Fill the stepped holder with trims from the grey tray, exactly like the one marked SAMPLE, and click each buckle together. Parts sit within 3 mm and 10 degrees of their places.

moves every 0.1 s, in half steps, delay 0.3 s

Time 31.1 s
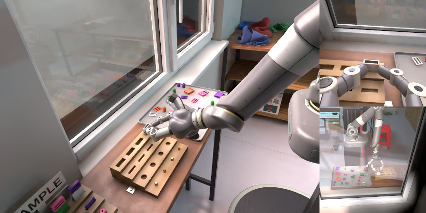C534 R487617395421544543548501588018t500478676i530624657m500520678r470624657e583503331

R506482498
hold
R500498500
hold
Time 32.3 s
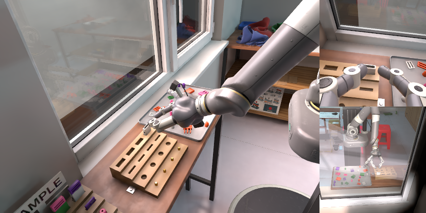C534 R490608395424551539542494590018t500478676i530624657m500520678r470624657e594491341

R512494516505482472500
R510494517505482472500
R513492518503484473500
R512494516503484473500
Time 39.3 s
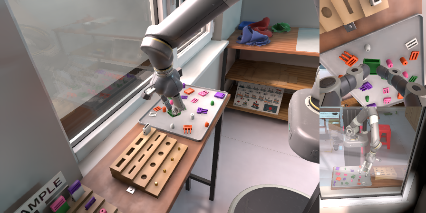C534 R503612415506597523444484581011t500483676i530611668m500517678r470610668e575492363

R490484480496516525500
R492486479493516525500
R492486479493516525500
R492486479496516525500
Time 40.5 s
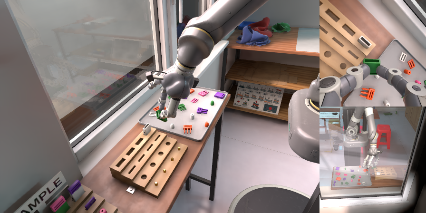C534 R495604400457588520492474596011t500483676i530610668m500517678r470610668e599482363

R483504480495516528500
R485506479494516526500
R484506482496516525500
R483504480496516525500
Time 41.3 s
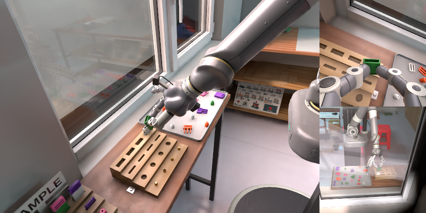C534 R487606391432568529525485596010t500483676i530610668m500517678r470610668e597487348

R483506480496516525500
R482508481496514525500
R482510481496514525500
R487520485498514521500
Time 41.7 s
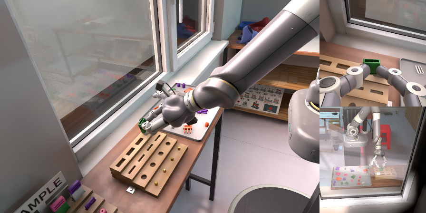C534 R483606387424555536539494592010t500483676i530610668m500517678r470610668e594494335

R492530489498508514500
R497532495499504508500e479538468
R500526500
R502514499
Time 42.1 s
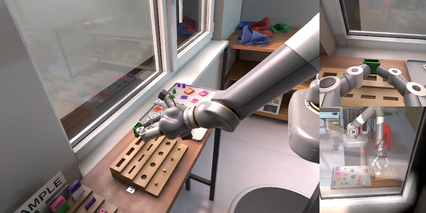C534 R479612384420543542548503588010t500483676i530610668m500516678r470610668e590504324

hold
hold
R500500500
hold
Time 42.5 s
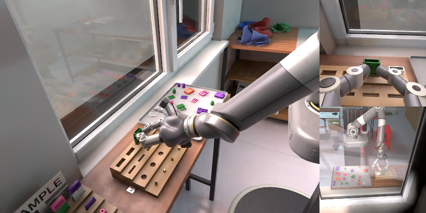C534 R479614384420543543549504587010t500483676i530610668m500516678r470610668e588508321

R500502500504500499500
R502502499506502498500
R500502497504502499500
R500504500
R501504502
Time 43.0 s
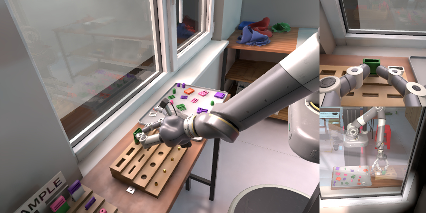C534 R479615384421542544549502587010t500483676i530610668m500516678r470610668e589510319

R502504499
R502504499
R500504500
R500504500
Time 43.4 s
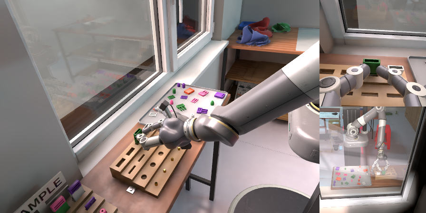C534 R480615384421542545549500587010t500483676i530610668m500516678r470610668e588511317

R500504500
hold
R500504500
R500506500
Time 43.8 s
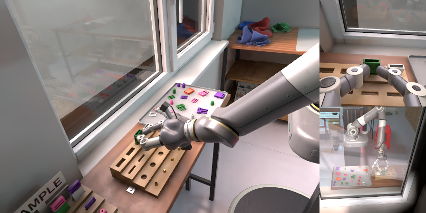C534 R480616383421542545549501587010t500483676i530610668m500516678r470610668e588512317

R498506501
R500506503
R501506502
R500504500
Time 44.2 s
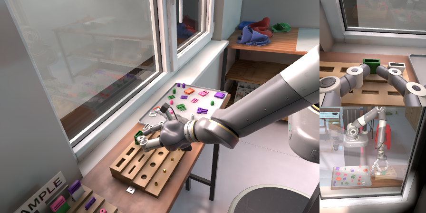C534 R480618383421542545549500587010t500483676i530610668m500516678r470610668e587513317

R500504500
hold
hold
hold
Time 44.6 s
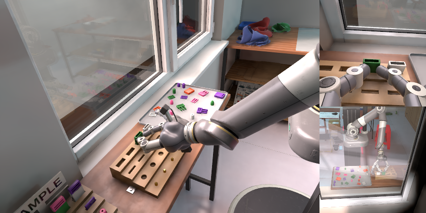C534 R479619384421542545549500587010t500483676i530610668m500516678r470610668e586514317

Rt500502499i500501499m500496499r500501499
Rt500499499i500507496m500499499r500507495
Rt500496500i500511492m500502500r500512491
Rt500495500i500512490m500503500r500512491
Ri500506494r500509493
Rt500498500i500508493
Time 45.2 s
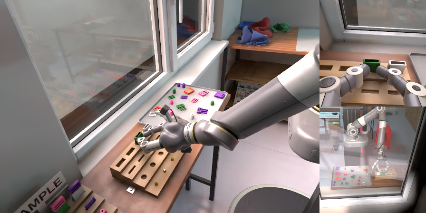C534 R480619384421542545549500587011t500482676i530618663m500516678r470616664e586514317

R502500499i500508493
R503498498i500505496
R506492498
R508486497
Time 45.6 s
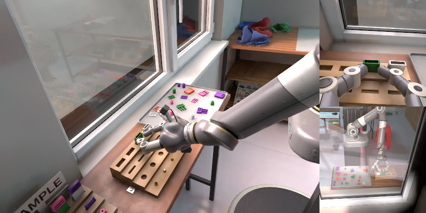C534 R480619384421542545549500587017t500478676i530621660m500519678r470625657e586514317

R509482499
R507478500
R504482499
hold
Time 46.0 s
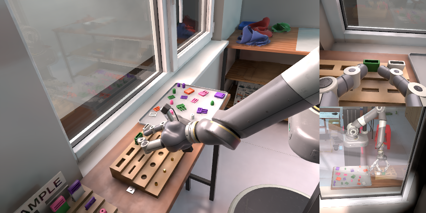C534 R481617383421542544549501587018t500478676i530624657m500519678r470625657e589511317

hold
hold
R501482504500498497500
R505468511501496494500
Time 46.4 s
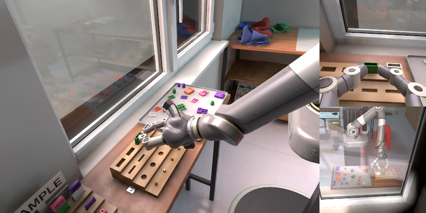C534 R482614383421542545549500587018t500478676i530624657m500519678r470625657e591510318

R514474527501492487500
R520486542502488479500
R523492552501486474500
R527494555503484473500
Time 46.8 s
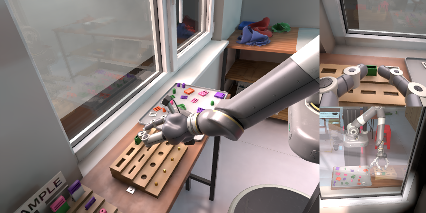C534 R483610384421544543547498588018t500478676i530624657m500519678r470625657e593502325

R528494556503484473500
R525492556502486472500t500499500m500501500
R524492557501486470500
R524494557502484472500
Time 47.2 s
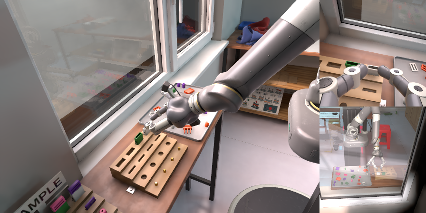C534 R488609395427558536536488593018t500478676i530624657m500519678r470625657e594489346

R526494557502484472500
R526492557502486472500
R524492554502486472500
R521492554503486473500
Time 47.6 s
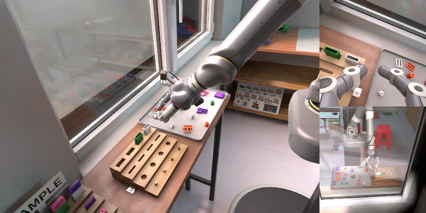C534 R494608408437572529521480596019t500478676i530624657m500520678r470625657e597482365

R522492555503486473500
R524492554502486472500
R521494554502484472500
R523498553502484472500e478506511
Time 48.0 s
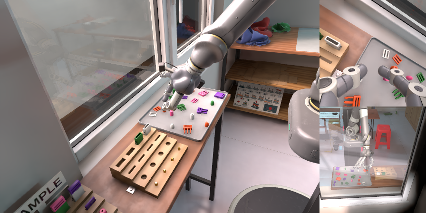C534 R500606420450583524505475597019t500478676i530624657m500520678r470625657e600479378

R521504554502486472500
R518506553503486473500
R518510556503484473500
R518510559502484472500
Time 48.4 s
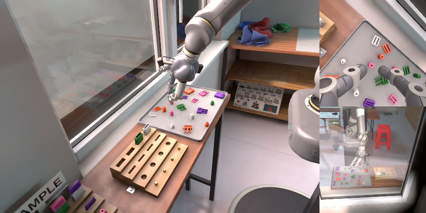C534 R506605432467592520488475596019t500478676i530624657m500520678r470625657e596481381

R518510559503486470500
R516512557505486472500
R518512556503484473500
R518510556502484472500
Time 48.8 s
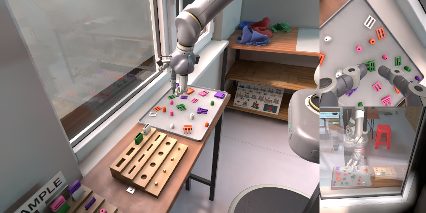C534 R511608446487597519469478593019t500478676i530624657m500520678r470625657e585485384

R518508556505486472500
R518508556505486472500
R521506556505484472500
R520508559505484472500
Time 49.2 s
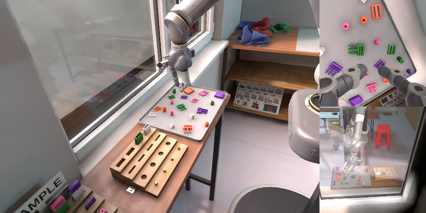C534 R515610457504598520456484588019t500478676i530624657m500520678r470625657e574491388

R521512556503484473500
R520516555503486473500
R516526543502488479500
R510540527502492486500
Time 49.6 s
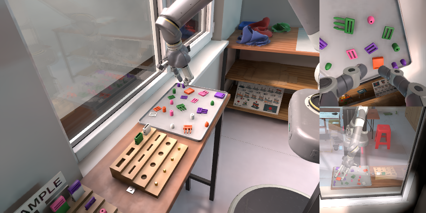C534 R520611470521595524443493582019t500478676i530624657m500520678r470625657e564498393

R505540514
R501532504
R500518500
R499506498
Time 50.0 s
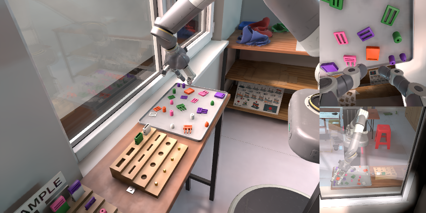C534 R524618479533591526436501577019t500478676i530624657m500520678r470625657e556506397

hold
hold
R501506502
R503514500
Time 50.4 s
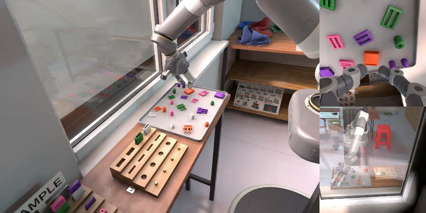C534 R524622479533591527436500577019t500478676i530624657m500520678r470625657e555507397

R503516500
R501516502
R500516500
R500516500
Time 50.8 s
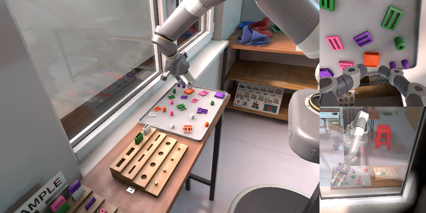C534 R524624479533591527436500577019t500478676i530624657m500520678r470625657e555508397

R500512500
R502508499
R502504499
R500502500
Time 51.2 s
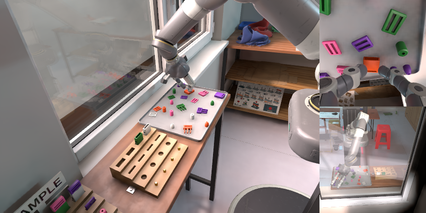C534 R524627479533591527436500577019t500478676i530624657m500520678r470625657e553509398

hold
hold
Rt500504500m500496500
Rt500505500m500495500
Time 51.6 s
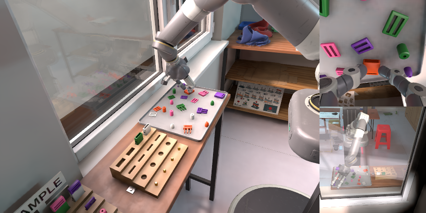C534 R524628479533591527436500577019t500478676i530624657m500520678r470625657e553509398

Rt500505500m500495500
Rt500505500m500495500
Rt500505500m500495500
Rt500502499m500497499
Rt500502498i500497503m500495497r500497503
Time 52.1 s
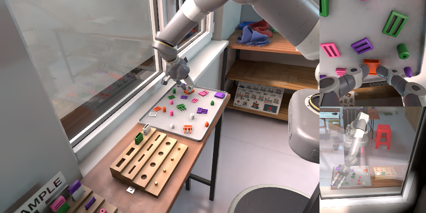C534 R524628479533591527436500577010t500482677i530624657m500516679r470625657e553509398

Ri500495504m500495497r500495505
Ri500494505r500494505
Rt500503499i500495504r500495504
Ri500494505r500497502
R500498500
R500488500
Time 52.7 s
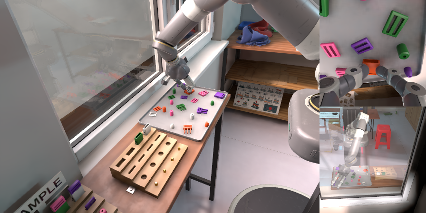C534 R524628479533591527436500577011t500481676i530619662m500515678r470618663e553509398

R500474500i500500499r500504497
R500458497501502502500
R497446492501504504500i500501499
R492450471498508511500i500496502
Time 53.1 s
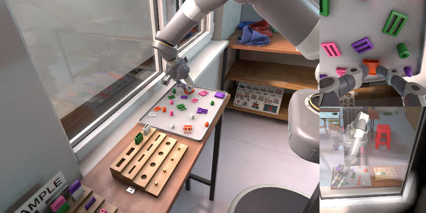C534 R524626479533591527436500577011t500481676i530614666m500515678r470612668e554508397

R485462452497512520500
R481472442497514524500
R478478442496514525500e541464471
R476482443496514525500e540468474
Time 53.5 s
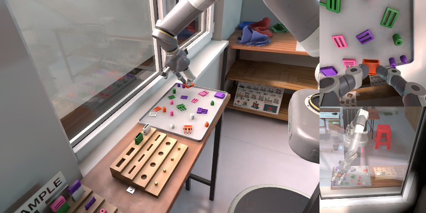C534 R522616474527593525440496580011t500481676i530613666m500515678r470615665e562500394

R476484443497514524500
R477484440497514527500
R475484441497514527500
R475482441496514525500
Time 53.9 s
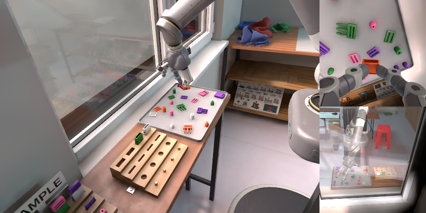C534 R517611461511597521451487586011t500481676i530610668m500515678r470615665e571492388

R478482442496514525500
R480482441496516525500
R480482441497516527500
R481484442497514527500
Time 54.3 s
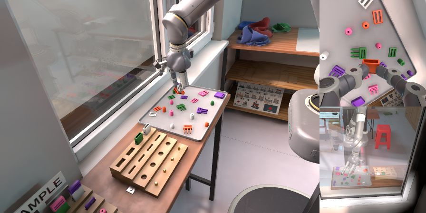C534 R511608448494598519464480591011t500481676i530610667m500515678r470615665e582486383

R482484441496514525500
R480484441497514524500
R477486440499514526500
R475492441497514527500
